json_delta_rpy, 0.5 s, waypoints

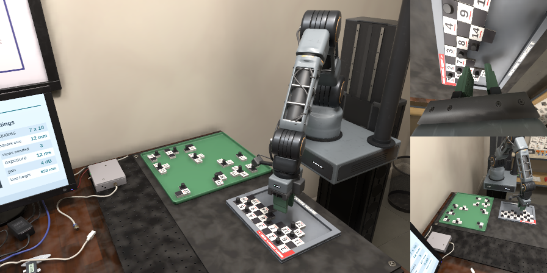R 426 245 851, 0 -1 -100, -91 -41 1, 26. Base. Camera 936 817 1441, -39 -80 -45, -89 46 -4

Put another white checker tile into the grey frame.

{"arm": {"position": {"x": 26.4, "y": -180.5, "z": 3.7}, "rotation": {"roll": 0.1, "pitch": -0.6, "yaw": -19.7}}}
